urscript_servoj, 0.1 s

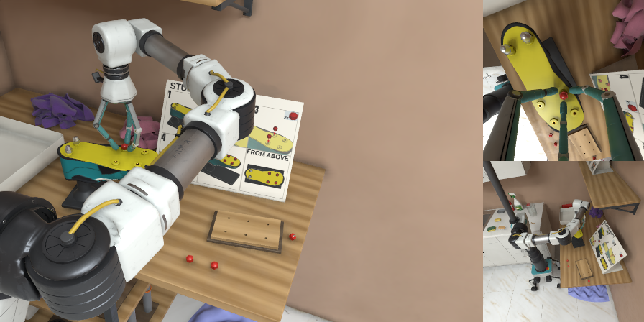R joints 102 16 -90 76 -83 94 -70, 564 47 184, 0 0 -100, 65 -76 0, 29, tips 0 -20 199, 18 10 200, -18 10 199. Torso joints 307. Camera -238 -471 840, 78 19 -60, 29 -95 8
servoj([1.7863, 0.2746, -1.5771, 1.3295, -1.4479, 1.6392, -1.2201])
rq_move(213)
set_thumb([0.000, -0.020, 0.199])
set_index([0.018, 0.010, 0.200])
set_middle([-0.018, 0.010, 0.199])
set_torso([0.307])

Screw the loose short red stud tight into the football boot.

servoj([1.7874, 0.2751, -1.5665, 1.3324, -1.4516, 1.6469, -1.9232])
rq_move(214)
set_thumb([0.000, -0.021, 0.199])
set_torso([0.304])
